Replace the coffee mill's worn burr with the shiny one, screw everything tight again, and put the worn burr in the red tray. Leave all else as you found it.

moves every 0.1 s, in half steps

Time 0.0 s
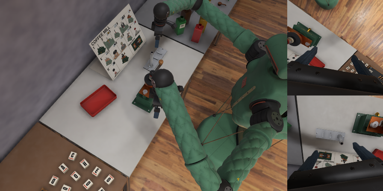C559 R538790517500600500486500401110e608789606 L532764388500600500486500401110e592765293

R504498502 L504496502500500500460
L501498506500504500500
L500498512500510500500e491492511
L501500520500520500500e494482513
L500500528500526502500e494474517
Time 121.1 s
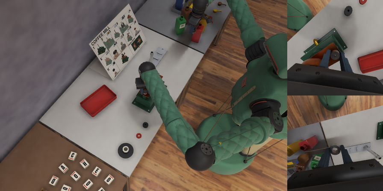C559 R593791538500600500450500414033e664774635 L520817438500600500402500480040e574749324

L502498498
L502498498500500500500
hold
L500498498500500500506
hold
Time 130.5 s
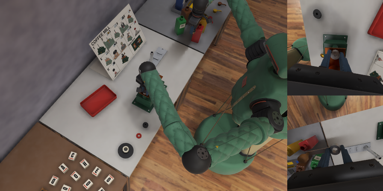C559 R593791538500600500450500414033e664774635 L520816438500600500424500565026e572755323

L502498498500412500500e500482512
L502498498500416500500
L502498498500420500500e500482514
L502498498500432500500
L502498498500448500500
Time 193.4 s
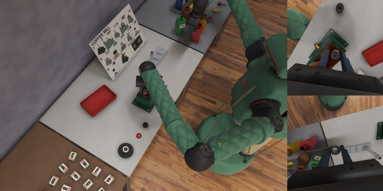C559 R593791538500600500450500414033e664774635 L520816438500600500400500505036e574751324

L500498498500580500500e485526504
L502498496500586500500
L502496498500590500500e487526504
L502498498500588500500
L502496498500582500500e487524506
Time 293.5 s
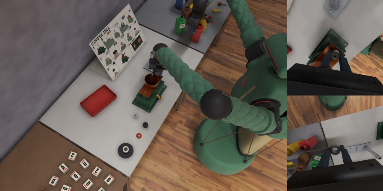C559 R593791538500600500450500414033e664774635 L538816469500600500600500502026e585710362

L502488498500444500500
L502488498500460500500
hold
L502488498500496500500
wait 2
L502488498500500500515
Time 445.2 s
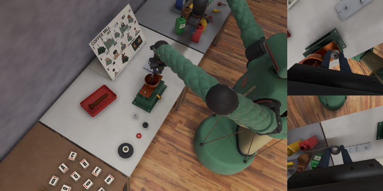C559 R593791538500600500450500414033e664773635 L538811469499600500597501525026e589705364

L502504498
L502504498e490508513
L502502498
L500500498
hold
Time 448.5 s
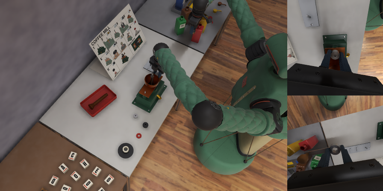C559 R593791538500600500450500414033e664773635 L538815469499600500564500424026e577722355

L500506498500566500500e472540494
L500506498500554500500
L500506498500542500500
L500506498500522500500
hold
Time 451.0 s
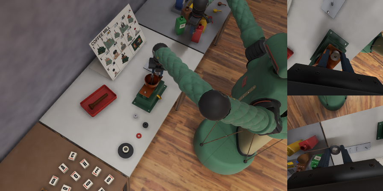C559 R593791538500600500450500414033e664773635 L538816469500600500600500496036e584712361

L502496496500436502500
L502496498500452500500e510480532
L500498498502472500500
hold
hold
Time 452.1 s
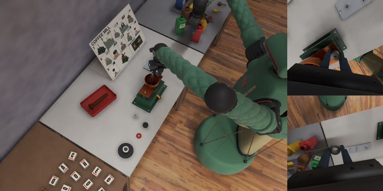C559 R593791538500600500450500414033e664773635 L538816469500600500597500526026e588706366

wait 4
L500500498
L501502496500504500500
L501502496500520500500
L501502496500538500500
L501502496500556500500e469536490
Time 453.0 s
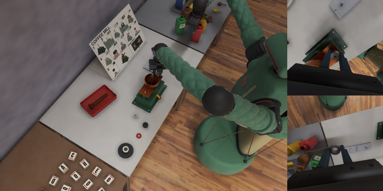C559 R593791538500600500450500414033e664773635 L538816469500600500600500507026e587708364

L500502498500570500500
L500502498500582500500e460550481
L500502498500588500500
L500502498500590500500e462554481
L500502498500590500500
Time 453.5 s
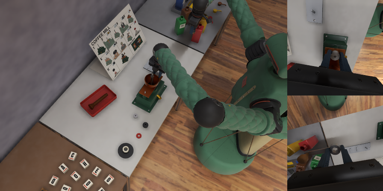C559 R593791538500600500450500414033e664773635 L538816469500600500576500435026e579718357

L498502498500586500500e465548487
L498502498500578500500
L498502498500566500500
L498502498500550500500
L498502498500528500500
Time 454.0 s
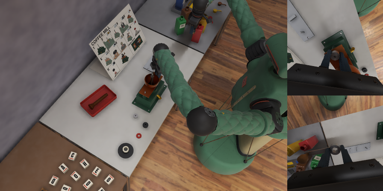C559 R593791538500600500450500414033e664773635 L539816469500600500530500405026e574728352

Le493508509
hold
hold
L498502498500500500514
L498502498500500500510
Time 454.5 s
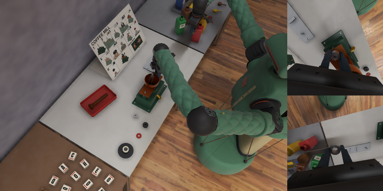C559 R593791538500600500450500414033e664773635 L538816469500600500526500403030e574728352

hold
hold
hold
L504494499
hold
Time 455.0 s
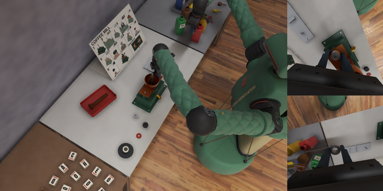C559 R593791538500600500450500414033e664773635 L538817469500600500526500403036e574728352

L502496498
L500494498500498500500
L500494498500482500500
L502496498500462500500
L502498498500444502500e506482519
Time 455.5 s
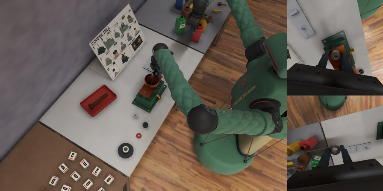C559 R593791538500600500450500414033e664773635 L538816470500600500544500410036e575726353

L502498496502430502500e511472524
L502496496502420500500
L502496496500412500500e516468532
L500498498500410500500e521464539
L502498498500412500500
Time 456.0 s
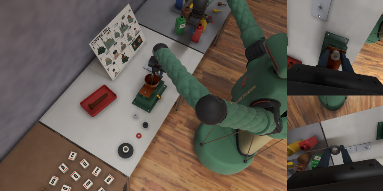C559 R593791538500600500450500414033e664773635 L538816469500600500594500466036e581716358

L502496498500416500500e519466537
L502496496500422500500
L502496496500436502500
L500498498500454502500e510482532
L500496498502472500500
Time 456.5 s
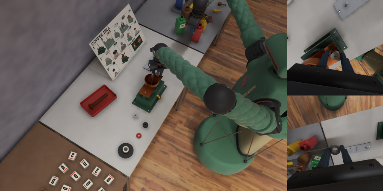C559 R593791538500600500450500414033e664773635 L538816469499600500597501524036e588706365

hold
hold
hold
L502498498500500500464
hold
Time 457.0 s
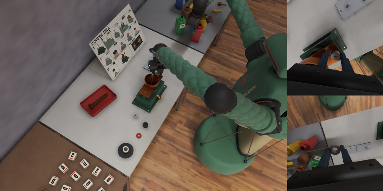C559 R593791538500600500450500414033e664773635 L538816469500600500597500526029e588706366

hold
L500496498
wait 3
L500498498
L500500498500504502500
L500500498500520502500
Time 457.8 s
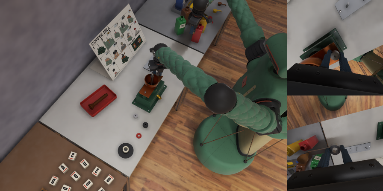C559 R593791538500600500450500414033e664773635 L538816469500600500597500523026e588706366

L500500498500538500500e476524497
L500500498500556500500
L500500498500570502500
L500500498500582500500e460550479
L500500498500588500500
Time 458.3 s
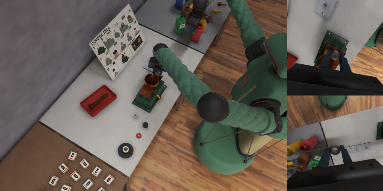C559 R593791538500600500450500414033e664773635 L538816469500600500596500472026e582714360

L500500498500592500500e462554481
L500500498500592500500
L500500498500584500500e466550486
L500500498500578500500
L500500498500564500500e474536495
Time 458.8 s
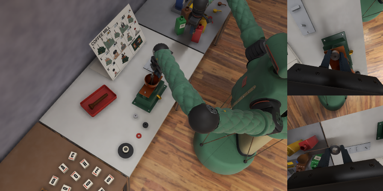C559 R593791538500600500450500414033e664773635 L538816469500600500542500409026e575725353

L500500498500550500500
L500500498500528500500
hold
hold
L500500498500502500515
L500500498500502500510
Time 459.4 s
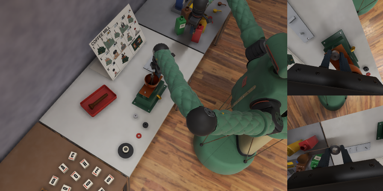C559 R593791538500600500450500414033e664773635 L538816469500600500526500403026e574728352

hold
L500500498
hold
hold
hold
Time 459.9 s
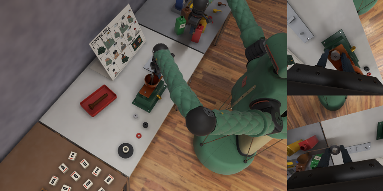C559 R593791538500600500450500414033e664773635 L538817469500600500525500403036e574728352

hold
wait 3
L502494498
L502492498500496500500
L502494498502480500500
L502496498502462500500e504488517
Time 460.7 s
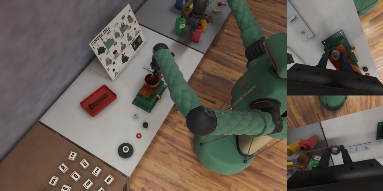C559 R593791538500600500450500414033e664773635 L538816469500600500531500405036e574727352

L502498496500444500500
L502496498500430500500
L500496498500420500500e514470530
L500498498500414500500
L502496498500412502500e519462537
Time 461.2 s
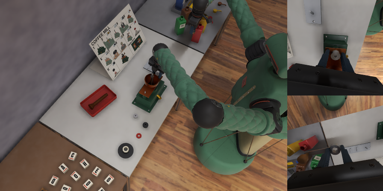C559 R593791538500600500450500414033e664773635 L538816469500600500583500444036e579718357

L502496498500412502500
L502496498502418500500e519466539
L502498496502422500500
L502496496500438500500
L502498498500452500500
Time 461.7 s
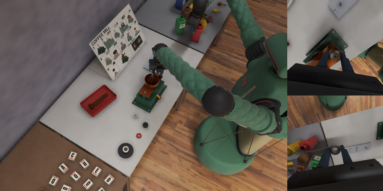C559 R593791538500600500450500414033e664773635 L538816469500600500599500514036e587708364

L500496498500472500500e503492525
hold
hold
hold
L502498498500502500464
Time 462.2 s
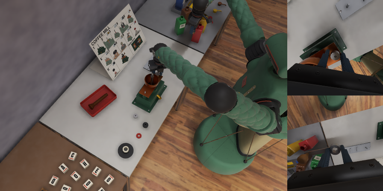C559 R593791538500600500450500414033e664773635 L538816469500600500597500526036e589706366

hold
hold
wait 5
L502498498500502502500
L502500498500518500500
L502500498500538500500
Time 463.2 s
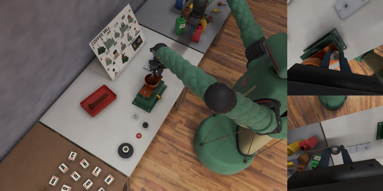C559 R593791538500600500450500414033e664773635 L538816469500600500598500520026e588707365

L501500496500558500500e468536486
L501500496500570500500
L500500498500580500500
L500500498500588500500e460554479
L500500498502592500500
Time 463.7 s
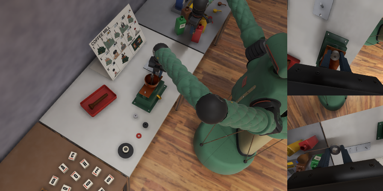C559 R593791538500600500450500414033e664773635 L538816469500600500590500457026e581716358

L500500498500590500500e464552483
L500500498500586500500
L500500498500578500500e471544490
L500500498500566500500
L498500498500550500500
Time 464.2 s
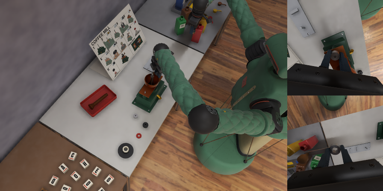C559 R593791538500600500450500414033e664774635 L539816469500600500542500409026e575726353

L498500500500528500500
hold
hold
L498500500500500500514
L498500500500500500510
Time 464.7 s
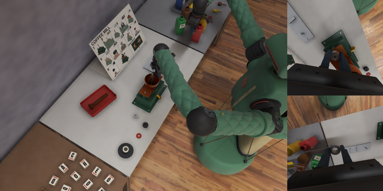C559 R593791538500600500450500414033e664774635 L538816469500600500526500403032e574728352

L500500498
hold
hold
hold
hold
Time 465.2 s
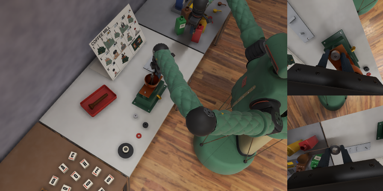C559 R593791538500600500450500414033e664773635 L538817469500600500526500403036e574728352

L500496498
L502496498500498500500
L502496498500482500500e498494514
L502496496500462500500
L502496498500444500500e507478521
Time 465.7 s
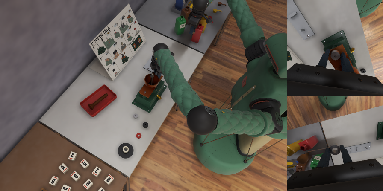C559 R593791538500600500450500414033e664773635 L538816469500600500535500406036e575726353

L502498498502430500500
L500496498502418500500e515470528
L502498496500414500500
L502496498500412500500e519464537
L502496498500412500500
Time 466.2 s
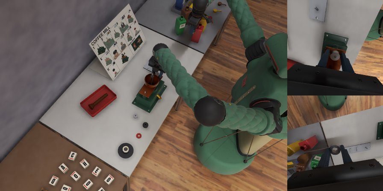C559 R593791538500600500450500414033e664773635 L538817469500600500587500451036e581716358

L500496498500414502500
L500496498500426502500e517470539
L500496498500438500500
L502498498500450500500e510480532
L502498496502474500500
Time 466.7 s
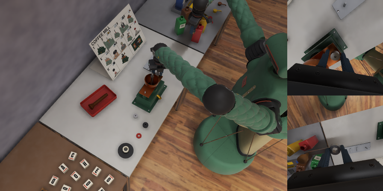C559 R593791538500600500450500414033e664773635 L538816469500600500598500522036e588707366

hold
L501498496500498500500
hold
L502496500
hold
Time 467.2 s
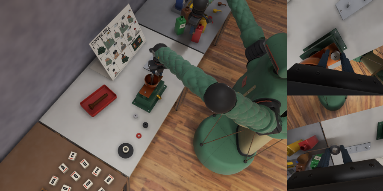C559 R593791538500600500450500414033e664773635 L538816469500600500597500526036e588706366

hold
L502498496500502500464
hold
hold
hold
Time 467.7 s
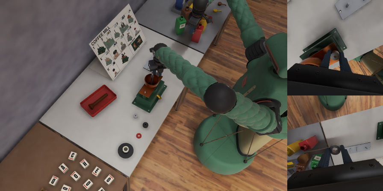C559 R593791538500600500450500414033e664773635 L538816469500600500597500525026e588706366

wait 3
L500498498
L500500498500510500500
L500500498502526500500
L500500498502546500500e475530491
L500500498500564500500
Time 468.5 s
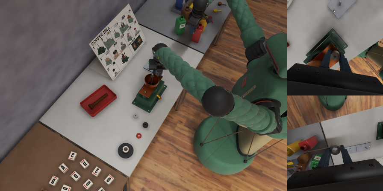C559 R593791538500600500450500414033e664773635 L538816469500600500600500501026e586709364

L500498498500578500500
L500498498500586500500e459552477
L500498498500590500500
L500498498500590500500e464552481
L500498498500588500500
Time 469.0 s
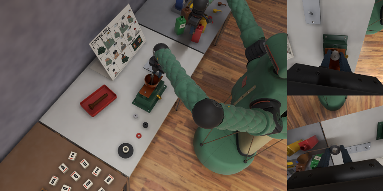C559 R593791538500600500450500414033e664773635 L538816469500600500571500430026e579720356

L500498498500584500500e467548488
L500498498500572500500
L500498498500558500500e478532497
L500498498500540500500
L500498498500518500500
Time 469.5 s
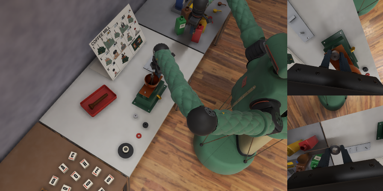C559 R593791538500600500450500414033e664774635 L539816469500600500527500404026e574727352

hold
L498498498500502500500
hold
hold
L498498498500500500514
L500498498500500500510
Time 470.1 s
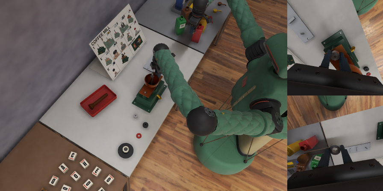C559 R593791538500600500450500414033e664774635 L539816469500600500526500403026e574728352

hold
L500498498
hold
hold
hold
